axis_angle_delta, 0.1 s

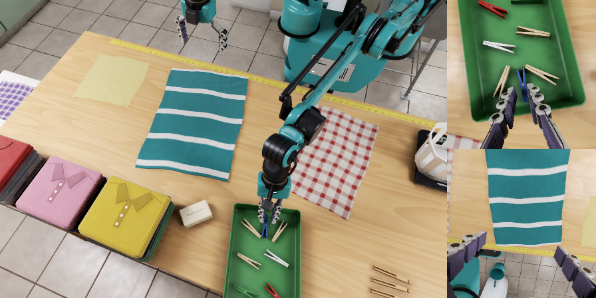R 465 -406 264, 0 0 -100, -7 -100 0, 116. L 834 -66 46, 33 9 -94, 25 -97 0, 21. Camera 1113 -75 905, -45 -20 -87, -35 93 -3

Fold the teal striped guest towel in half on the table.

right position: -1.8 -3.3 -4.1; rotation: 0.00 0.00 -1.00 13.8
left position: -1.8 -0.4 4.4; rotation: 0.00 0.17 -0.99 1.8
